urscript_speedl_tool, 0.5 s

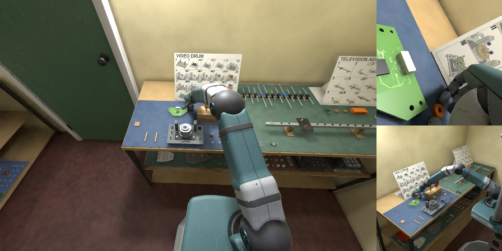R 10 733 712, 12 99 7, -41 -2 91, 15, tips 17 26 106, 17 68 107, 6 44 74. Base. Head 10 53. Camera 729, 0 80 60, 100 0 0

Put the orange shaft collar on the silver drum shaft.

speedl(in_tool([0.000, 0.000, 0.000, 0.00, 0.00, 0.00]), a=5)
rq_move(237)
set_thumb([0.002, 0.010, 0.003])
set_index([0.000, -0.015, 0.001])
set_middle([0.000, 0.000, 0.000])
set_base([0.000, 0.000, 0.000])
set_head([0.00, 0.00])
